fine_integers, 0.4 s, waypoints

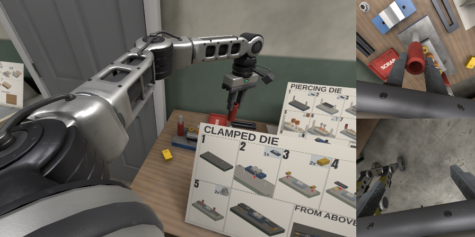R 305 -461 369, 0 0 -100, 0 -100 0, 110. L 565 329 223, 0 0 -100, -98 21 0, 29. Base. Head 52 36. Camera 94 69 520, 50 64 -58, 79 -62 0
30490,-46141,36917,-31412,2,2,11000,56528,32947,22318,19770,-24362,25,2945,0,0,0,9040,6209

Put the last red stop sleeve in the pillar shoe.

30471,-46116,36930,-31416,1,-1,11000,56405,32758,20265,19770,-24362,25,46,0,-2,-4,9027,6207
